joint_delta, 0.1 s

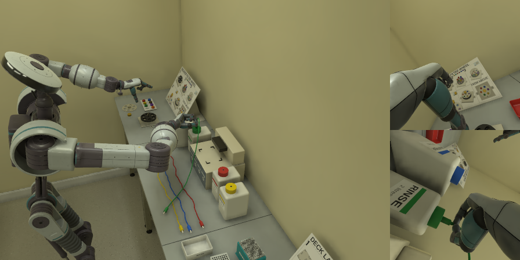R joints 91 12 -105 87 -21 -52 27, 850 196 241, 98 -18 -10, 19 98 7, 0, tips 24 47 133, 28 65 136, 9 56 78. L joints 78 99 -87 114 -2 -30 97, 608 643 250, 53 15 -83, -81 -21 -55, 83, tips 21 14 152, 22 -125 154, 8 -55 93. Torso joints 549. Base. Camera 250 -1488 1394, 27 78 -56, 95 -33 0

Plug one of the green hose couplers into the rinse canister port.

R498498500496498501501501t502511492i502491491m500499504 L500499500500500500500499t500498501i500498500m500500500 B500500500
